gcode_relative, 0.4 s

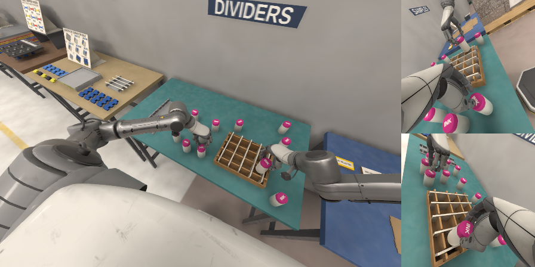R 481 -141 161, 0 0 -100, 77 64 0, 38, tips 14 24 134, 25 78 135, 7 79 135, -11 47 60. L 472 180 123, -1 -1 -100, -24 97 0, 16, tips 16 -35 135, 26 -67 135, 7 -67 136, -10 -44 71. Base. Camera 123 30 735, 54 24 -81, 41 -91 0

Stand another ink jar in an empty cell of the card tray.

T1 G91 G1 X-1.8 Y1.6 Z-5.6 A0.9 B0.5 C0.0 S23.5
T2 G91 G1 X-0.6 Y0.1 Z-2.0 A0.1 B-0.2 C0.0 S35.9
T2 M100 (thumb) -1.6 11.6 0.0
T2 M100 (index) 0.0 -11.2 0.6
T2 M100 (middle) 0.0 -11.8 0.0
